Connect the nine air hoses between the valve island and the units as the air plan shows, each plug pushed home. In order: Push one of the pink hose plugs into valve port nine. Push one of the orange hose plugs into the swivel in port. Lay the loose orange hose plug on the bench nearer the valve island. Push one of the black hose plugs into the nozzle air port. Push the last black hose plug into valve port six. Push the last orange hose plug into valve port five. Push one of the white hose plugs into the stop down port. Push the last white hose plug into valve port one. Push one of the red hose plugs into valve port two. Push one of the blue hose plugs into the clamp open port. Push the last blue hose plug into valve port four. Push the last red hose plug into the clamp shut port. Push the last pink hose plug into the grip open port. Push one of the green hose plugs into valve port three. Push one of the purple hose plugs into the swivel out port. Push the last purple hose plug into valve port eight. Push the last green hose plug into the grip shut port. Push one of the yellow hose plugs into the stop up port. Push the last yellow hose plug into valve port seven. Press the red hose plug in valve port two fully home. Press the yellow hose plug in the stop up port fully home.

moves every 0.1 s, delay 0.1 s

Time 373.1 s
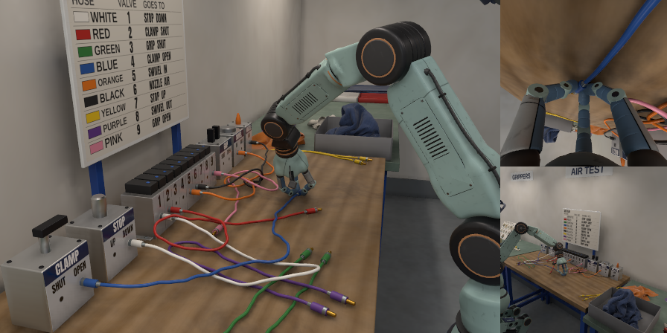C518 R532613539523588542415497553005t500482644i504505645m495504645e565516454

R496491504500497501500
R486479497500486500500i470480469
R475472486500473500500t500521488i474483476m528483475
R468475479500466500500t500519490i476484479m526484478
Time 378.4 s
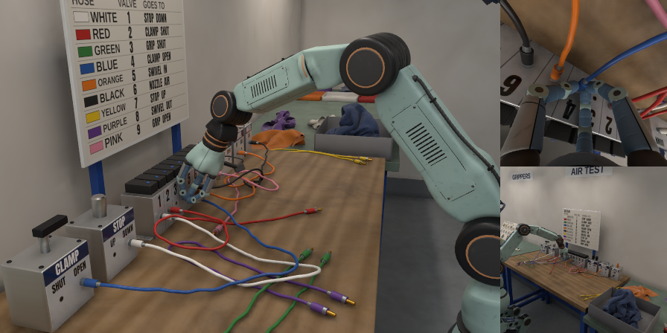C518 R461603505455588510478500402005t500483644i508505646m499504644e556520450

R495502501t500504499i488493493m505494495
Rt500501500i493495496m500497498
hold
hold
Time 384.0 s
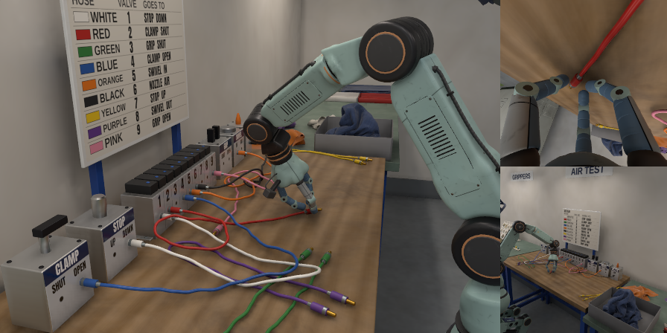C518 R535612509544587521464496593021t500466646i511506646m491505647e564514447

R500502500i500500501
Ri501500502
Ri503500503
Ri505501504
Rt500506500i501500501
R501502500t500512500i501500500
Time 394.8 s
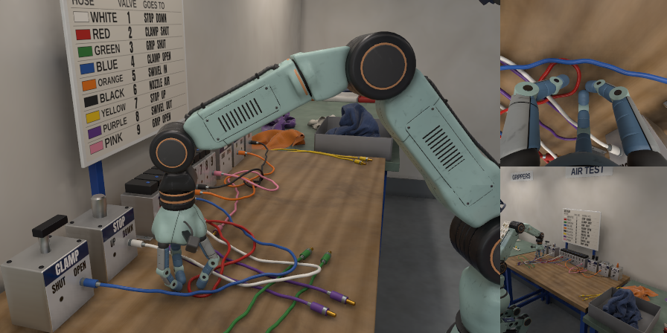C518 R469613424500600500401500513020t500467646i510506647m492505647e550519427

R501502500t500504500i495497499
Rt500505500i496498499
Rt500506500i496498499
Rm502499499
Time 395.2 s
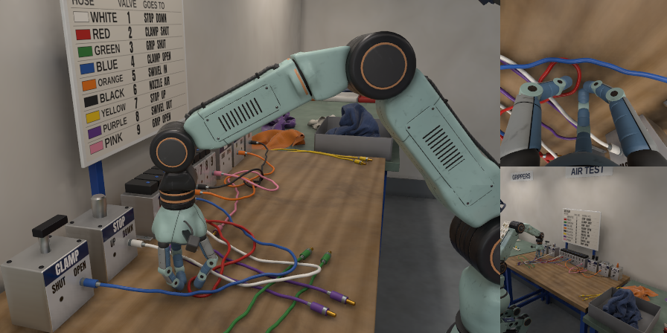C518 R469612424500600500401500513011t500474647i507503648m494503648e550519427

Rt500505500
Rt500505500
Rt500506500
Rt500505500i495497499m505498499
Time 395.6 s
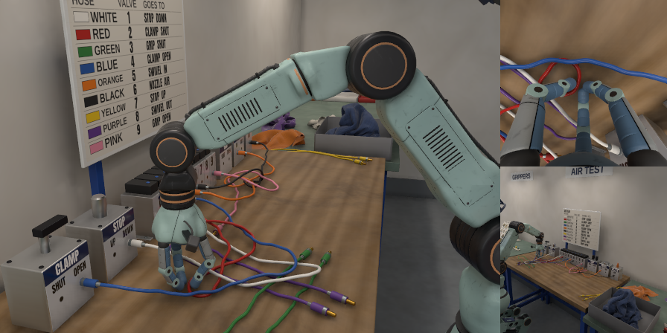C518 R469612424500600500401500513007t500480647i507503648m494503648e550519427

Rt500506500i493497499m506497499
Rt500506500
Rt500506499
Rt500507499
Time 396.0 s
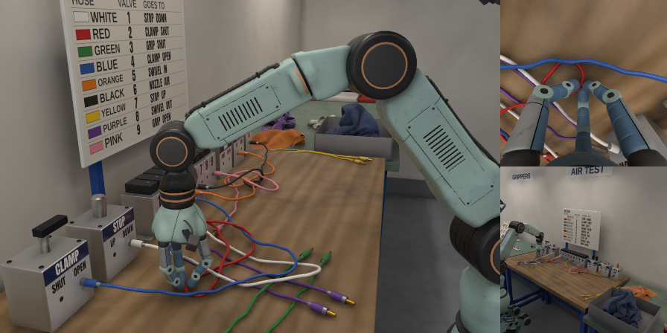C518 R469612424499600500401499513003t500484648i506503649m494503649e550518427

Rt500504499i494497497m506497497
Rt500515492i479488486m521489486
R500504500t500526484i467481471m533481471
Rt500533477i459477457m541477457
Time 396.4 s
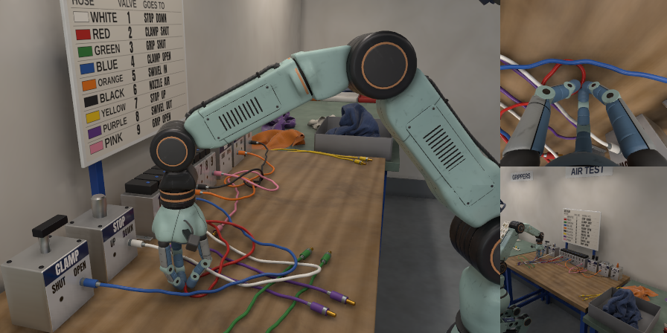C518 R469612424500600500401500513001t500486647i505502649m495502649e550519427

hold
R501505500
R501507500
R501508500
R501509500
R501510500
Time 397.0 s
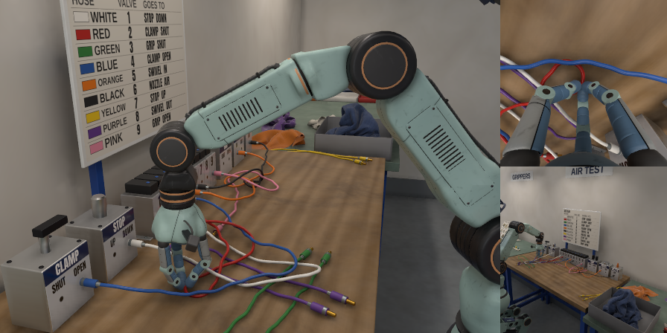C518 R469612424499600500401499513000t500487647i505502648m495501648e550519427

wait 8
R502500498500497499500
R502491496500495499500
R501481495500494499500
R501478494500493500500
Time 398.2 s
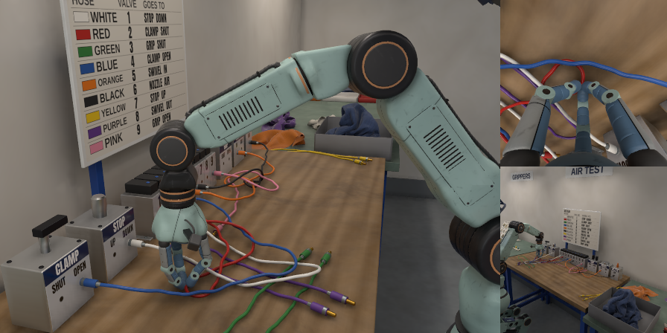C518 R469610423500600500400500508000t500487647i505502649m495501648e551518426

R500483489500489500500
R500490484500484500500
R499494482500483500500
R499494482500483500500
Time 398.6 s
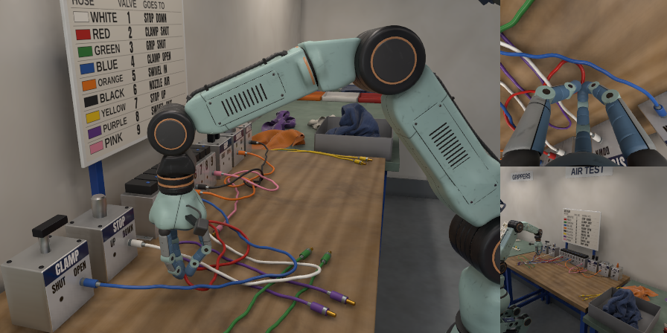C518 R470603418500600500401500489000t500487647i505502649m495501649e553517424

R499493482500483500500
R499493481500483500500
R499494481499483499500
R499494482499483499500
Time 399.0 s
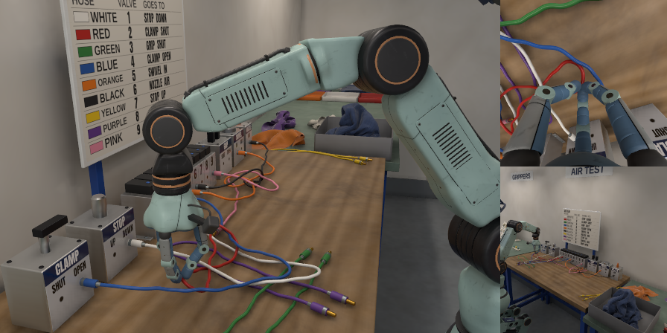C518 R469601411500600500406500467000t500487647i505502648m495501649e552517423

R500494483500483500500
R500493484500484500500
R500492485500485500500
R501493485500485500500
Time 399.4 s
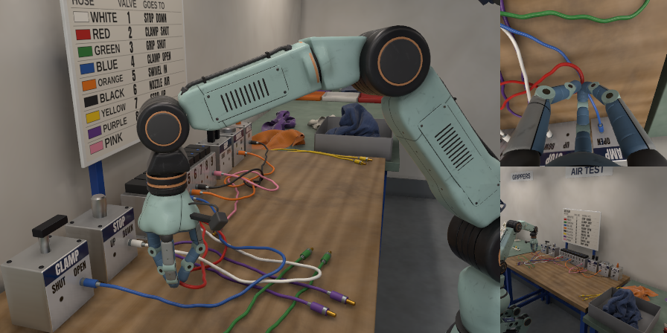C518 R469597402500600500418500442000t500487647i504502648m495501649e552517420

R501492484500485500500
R500493485499486500500
R500496491499492500500
R500499497500497500500
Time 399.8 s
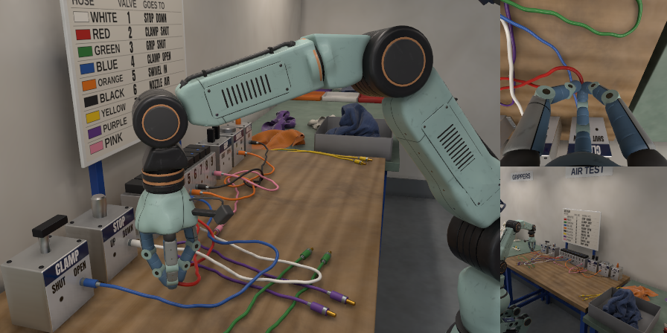C518 R469595396500600500432500426000t500487647i504502648m495501649e552517418

hold
hold
R501496493500494500500
R501493486500488500500
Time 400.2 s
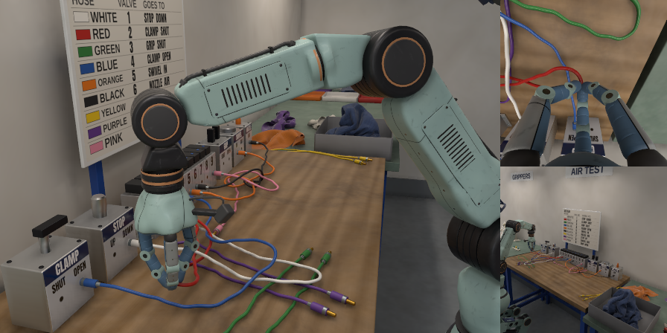C518 R469594396500600500434500425000t500487647i504502648m495501649e552517418

R501492483500485500500
R501493485500486500500
R500496491499492500500
R500498495499497500500
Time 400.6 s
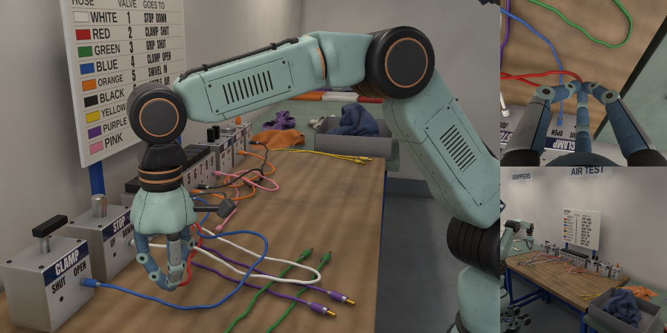C518 R470591391500600500449500414000t500487647i504501648m495501649e552517416

hold
hold
hold
hold
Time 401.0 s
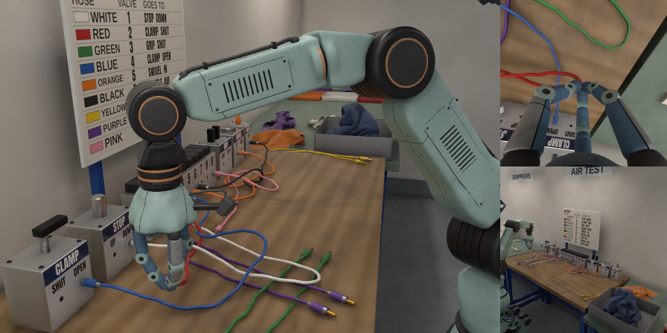C518 R470591390500600500452500412000t500487647i504501648m495500649e552517416

hold
hold
hold
hold
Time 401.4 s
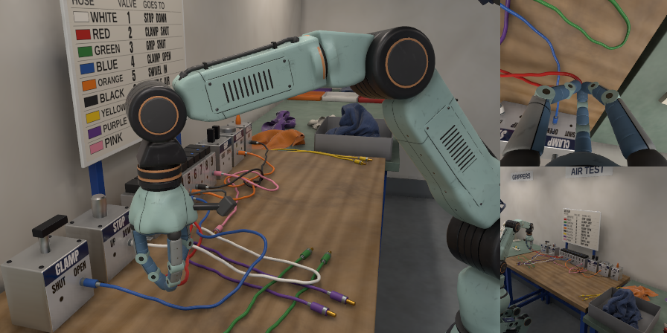C518 R470591390500600500452500412000t500487647i504501648m495500649e552517416

hold
hold
hold
R499509501500504500500
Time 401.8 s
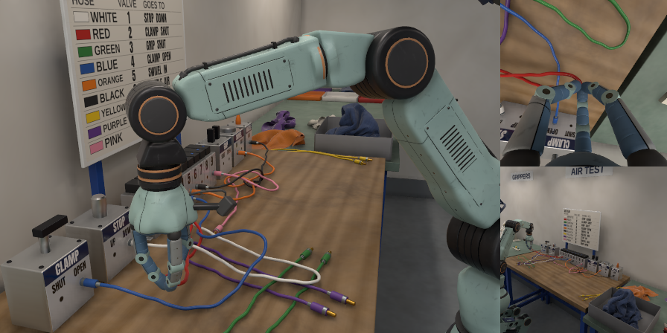C518 R470591390500600500452500412000t500487647i504501648m495500649e552517416

R498517505500509500500
R497520506500511500500
R497521506500511500500
R498521507500510500500
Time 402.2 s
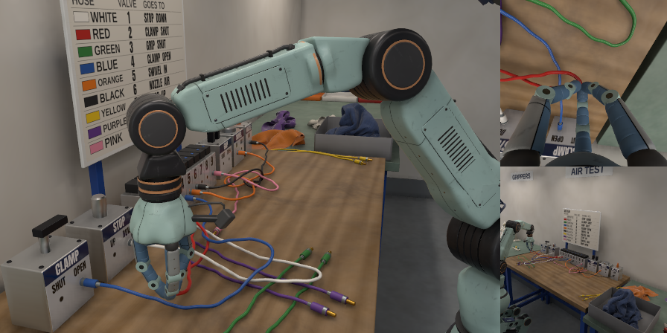C518 R469598392500600500442500419000t500487647i504502648m495501649e550519416

R498519506500509500500
R499511504500506500500
hold
hold
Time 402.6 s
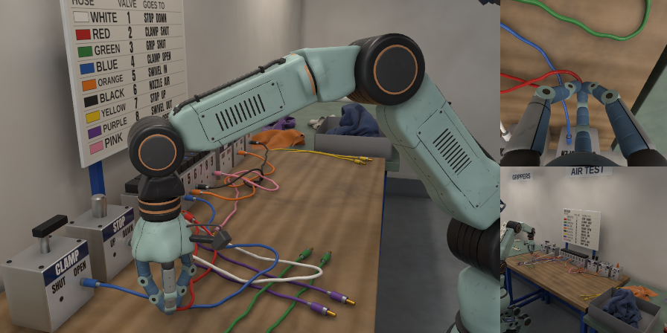C518 R468604394501600500433500426000t500487647i504502648m495501649e549520417

hold
Rt500515490i473485477m528486477
Rt500486499i508505500m494506500
hold
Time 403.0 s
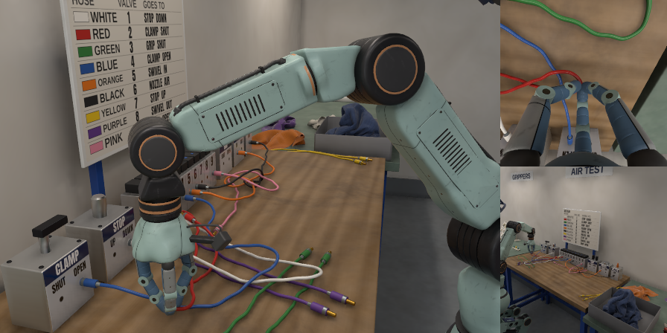C518 R468604394500600500433500426000t500487647i504502648m495501649e549520417

Rt500484500m496505499
Rt500489501i502503499m499502499
hold
hold
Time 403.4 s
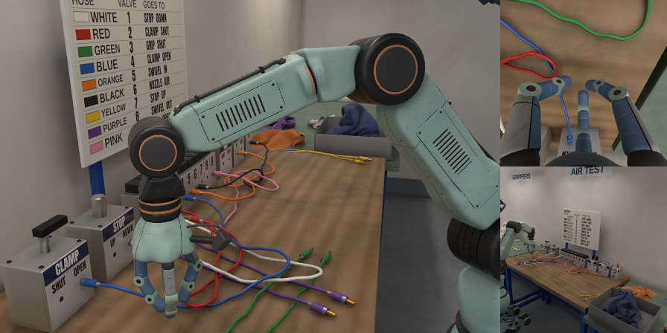C518 R468604394500600500433500426020t500468647i510506647m491505647e549520417

hold
hold
R501486504
R501474508500501501500
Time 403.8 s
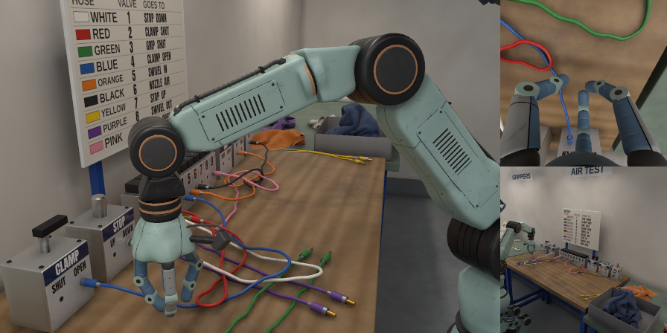C518 R468602395500600500433500426021t500466647i510506646m491505647e549519417

R499478512500507501500
R496490513500514500500
R495496514500517499500
R495497515500518500500
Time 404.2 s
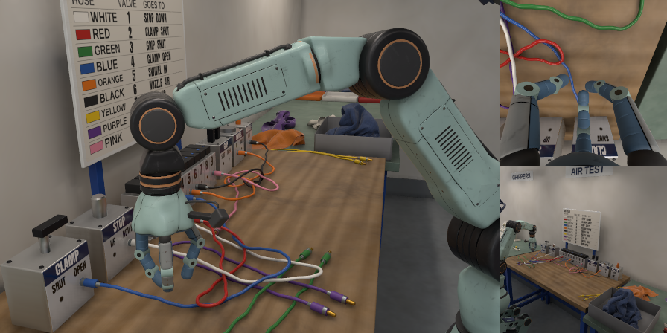C518 R467596400500600500421500438021t500466647i510506646m491505647e550518419

R495496516500518500500
R495496515500517500500
R494497515500517500500
R494497515500517500500
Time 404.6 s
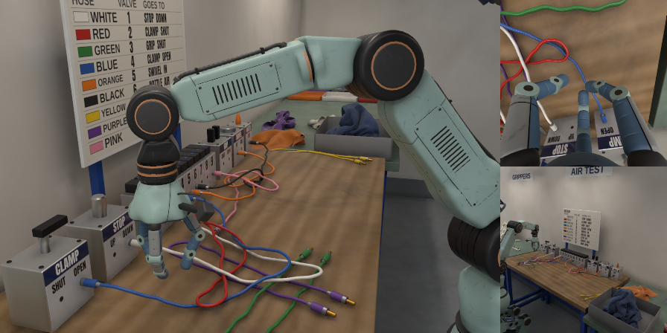C518 R465594407500600500408500461021t500466647i510506646m491505647e550519421

R495497515500517500500
R495496515500517500500
R495496515500517500500
R495497514500516500500
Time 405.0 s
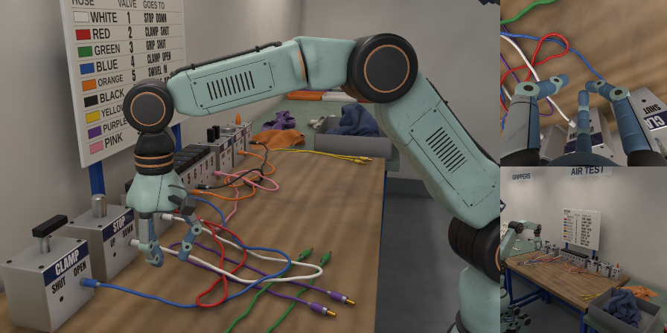C518 R463593413500600499401500486021t500466647i510506646m491505647e548520423

R497498509500510500500
R499499503
hold
hold
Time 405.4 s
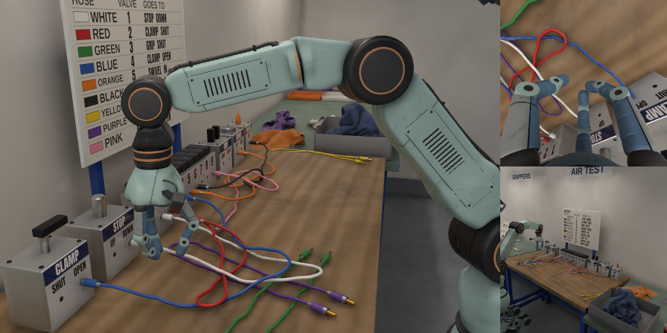C518 R462592416500600499400500495021t500466647i510506646m491505647e548520423

hold
R507503503500507500500
R515506506500513500500
R518506507500515500500
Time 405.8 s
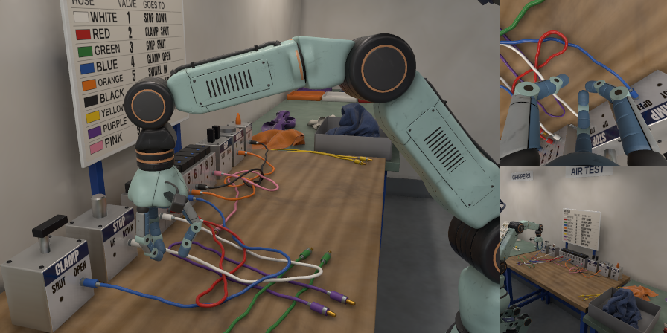C518 R465593417500600499400500504021t500466647i510506646m491505647e550518424

R518506506500516500500
R518506506500516500500
R518506507500515500500
R518506507500515500500
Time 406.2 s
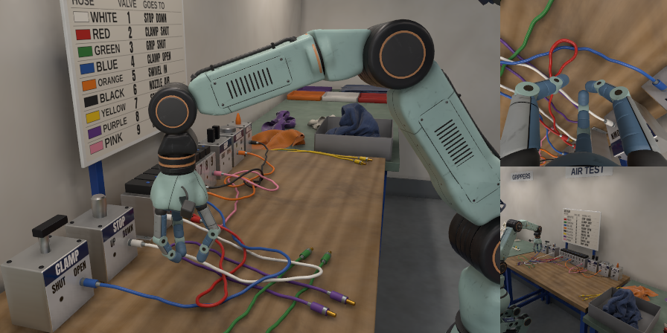C518 R473596420499600499404499527021t500466647i510506646m491505647e557514426

R517506506500515500500
R510503503500509500500
R503501501
hold
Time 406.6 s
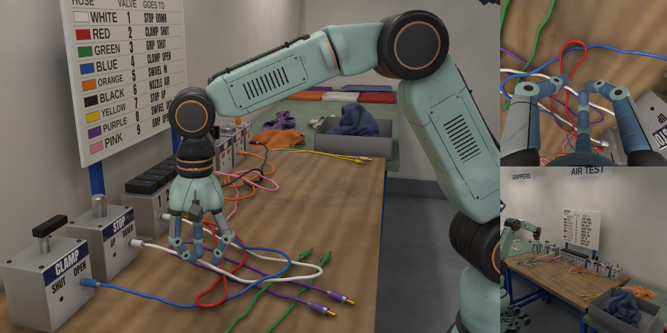C518 R477598421499600499409499540021t500466647i510506646m491505647e561511426

R500500500
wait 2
R499512502501497499500
R499524503501493499500
R499528502500495500500
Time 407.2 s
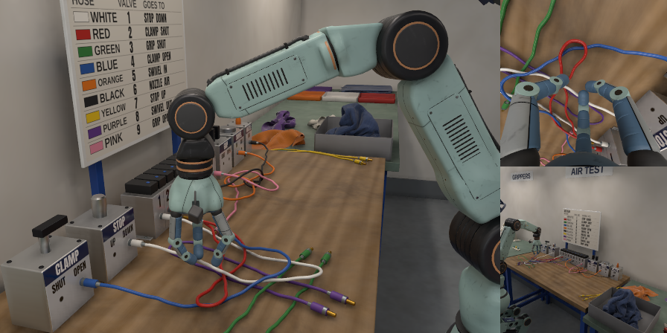C518 R477601422500600500407500537021t500466647i510506646m491505647e559513426

R500526501
R501521501
R500515500
R500509500
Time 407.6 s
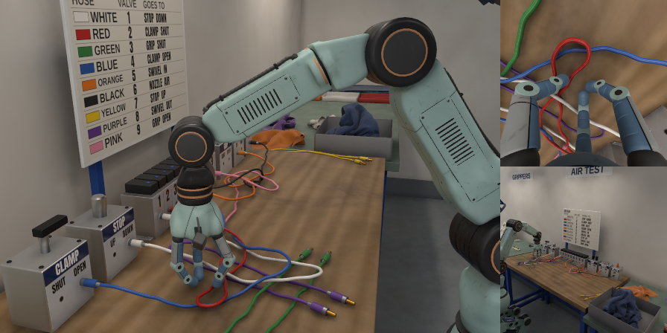C518 R477611422500600500406500535021t500466647i510506646m491505647e556514426

R500505500
hold
hold
Rt500505500i496497500m504498500
R500501500
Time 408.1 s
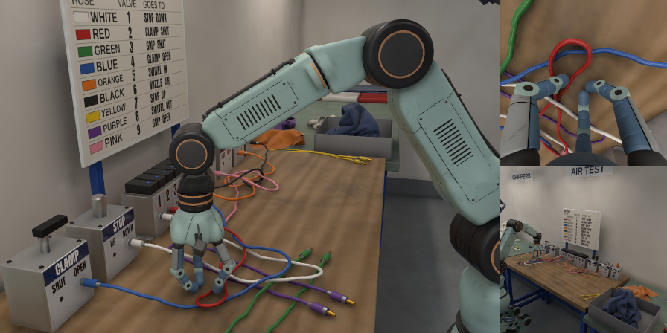C518 R477613422500600500406500535021t500466647i510506646m492505646e556515426

R500503500t500506500m504498500
R500504500t500506500i495497500m505497500
R501506499t500506500
R501508499t500506500i494498500m506498500
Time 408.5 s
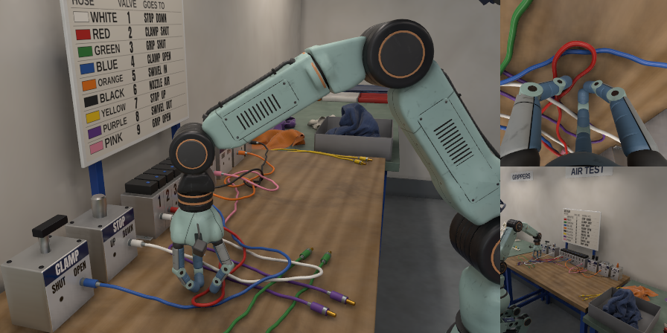C518 R477613422499600500406499535011t500473647i507503647m494502647e556514426

Rt500506500i493497499m506498499
Rt500506500
Rt500506500
Rt500506500
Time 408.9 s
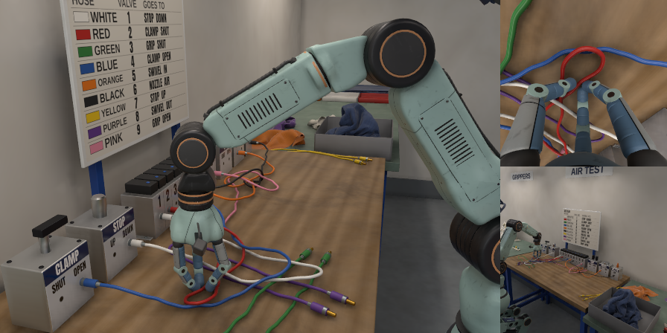C518 R476612422498600500406498535005t500480647i506502649m494501649e556514426

Rt500506500
Rt500507499
hold
Rt500514493i480490487m520490487
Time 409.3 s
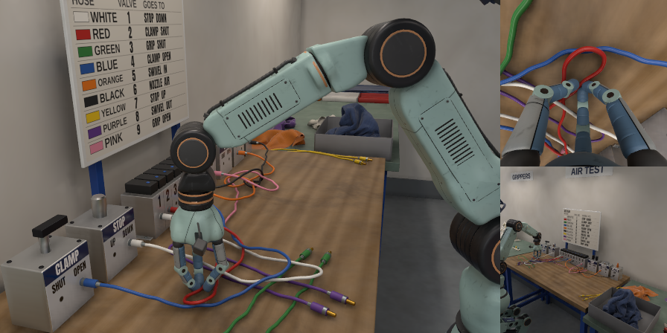C518 R477612422498600500406498535003t500484648i506502649m494502649e556514426

Rt500525485i467482472m533482472
Rt500533477i459477457m540478457
Ri460478458m540478458
hold
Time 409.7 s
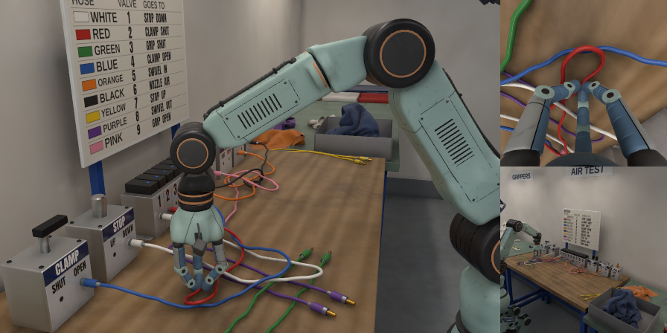C518 R476612422499600500406499535000t500486647i505502648m496501648e556514426

R502507499500499499500t500531479i460478459m539479459
R502499497500496499500
R503490494500492498500
R502481492500491499500
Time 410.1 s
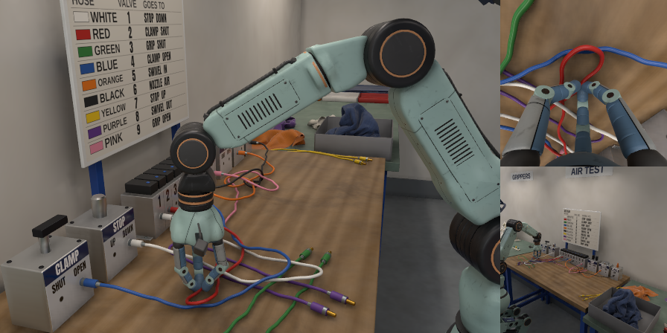C518 R477612421499600500405499531000t500486647i505502648m496500648e557514426

R501479491500490500500
R499484489500487500500
R498491486500485500500
R497495484500484500500
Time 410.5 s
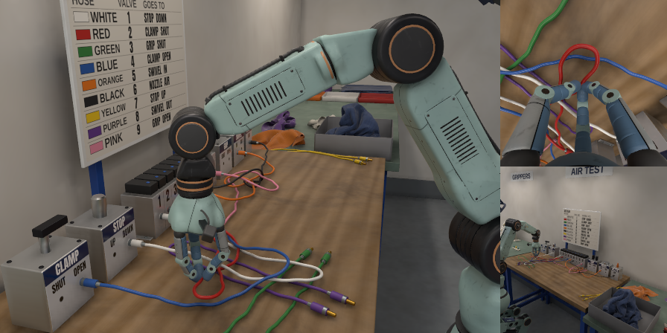C518 R477604417500600500401500513000t500486647i505502648m496500648e559513425

R497495484500483500500
R497495484500483500500
R497495484500483500500
R497495484500483500500
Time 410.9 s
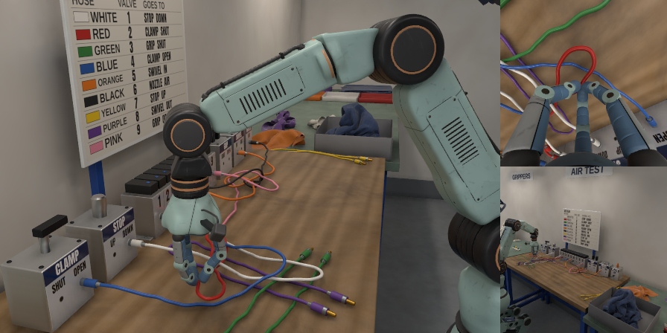C518 R476602410500600500401500488000t500486647i505502648m496500648e558513423

R497495484500483500500
R497495484500483499500
R497496484499483500500
R498497486500483500500
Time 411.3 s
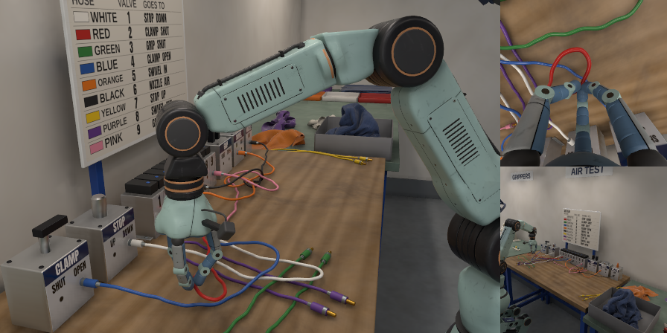C518 R475600404500600501406500466000t500486647i505502648m496500648e556514421

R499497487501484501500
R498498487500484501500
R498499487500484501500
R499499487501483501500
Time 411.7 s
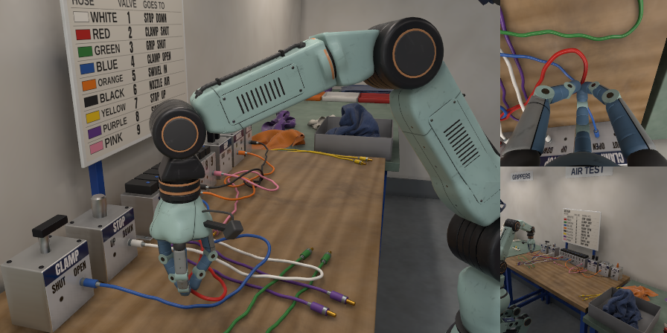C518 R474599398499600501419499441000t500486647i504502648m495500648e556514419

R500499487501483501500
R499499487501484500500
R499498487501484500500
R499498488500484501500
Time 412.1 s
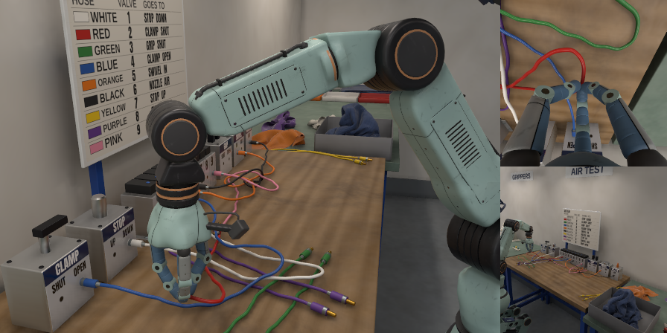C518 R474598392498600502437500423000t500486647i504502648m495500648e555515417

R499498489500485501500
R499499493500491501500
hold
hold
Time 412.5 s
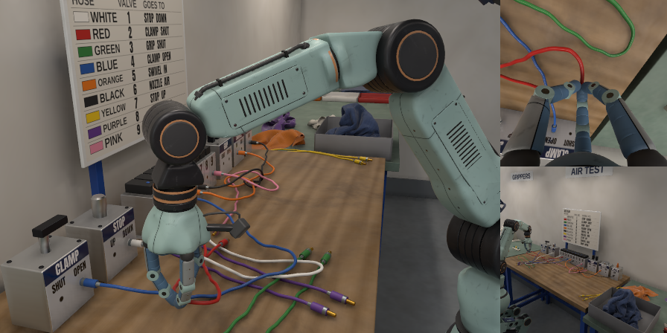C518 R473598389496600502451499413000t500486647i504502648m495500648e555515416

R500500500500500500500
hold
hold
R500500495501493500500
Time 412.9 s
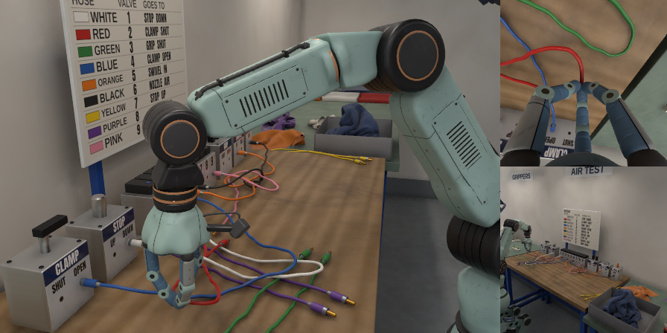C518 R473598389496600502451499413000t500486647i504502648m495500648e555515416

R500499490501486500500
R500499488501484501500
R500499489500485502500
R500498489500485503500
